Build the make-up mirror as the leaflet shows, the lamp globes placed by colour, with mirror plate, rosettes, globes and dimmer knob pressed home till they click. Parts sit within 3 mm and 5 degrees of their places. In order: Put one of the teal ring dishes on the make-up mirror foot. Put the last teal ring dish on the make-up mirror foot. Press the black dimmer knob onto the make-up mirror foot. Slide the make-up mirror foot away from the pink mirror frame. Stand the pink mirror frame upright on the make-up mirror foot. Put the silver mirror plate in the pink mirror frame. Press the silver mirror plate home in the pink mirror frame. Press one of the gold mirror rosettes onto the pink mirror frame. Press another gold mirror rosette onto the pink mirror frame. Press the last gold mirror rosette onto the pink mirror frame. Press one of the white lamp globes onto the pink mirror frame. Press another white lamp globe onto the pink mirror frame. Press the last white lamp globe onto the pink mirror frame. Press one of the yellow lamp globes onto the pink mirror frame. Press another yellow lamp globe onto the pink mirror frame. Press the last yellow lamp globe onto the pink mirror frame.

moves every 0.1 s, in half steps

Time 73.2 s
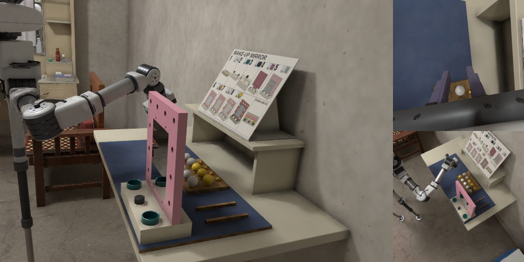C517 R479584559530584545572450547031e396563477

R574546465444464479500
R569548466442464483500
R569550466443462488500
R569550466443462490500
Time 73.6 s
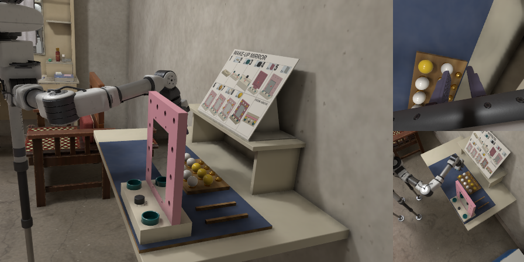C517 R494594552532593516548469582031e406554485

R561550472451466494500
R550546480459470498500
R538538487470480500500
R525528494482488499500
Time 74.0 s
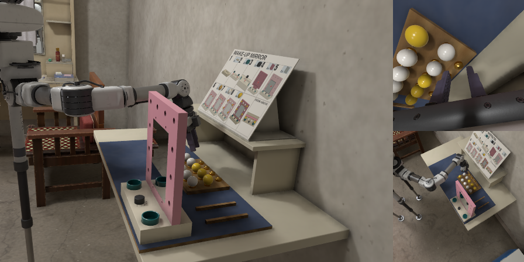C517 R505603547533594494529496596031e414551495

R512516496492494499500
hold
hold
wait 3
R500500503
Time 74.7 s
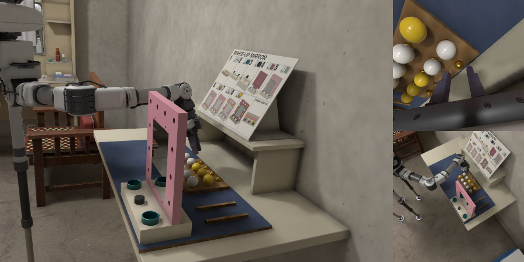C517 R506605546533594491526500597031e415551496

hold
hold
hold
R517522492
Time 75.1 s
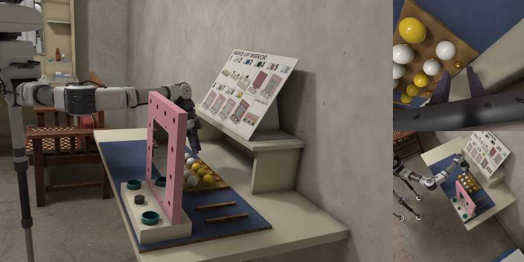C517 R506605547533594491526500597031e415551496

R530542487
R526548491
R514538495500502500485
R504522499
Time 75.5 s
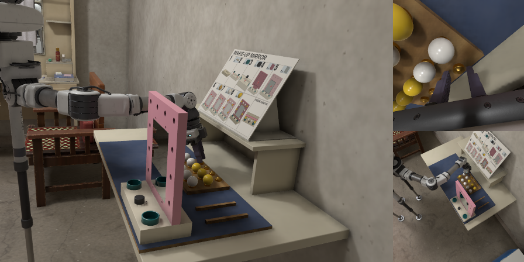C517 R511614545533594491527500596031e417556498

hold
hold
hold
hold
R500496500500500500492
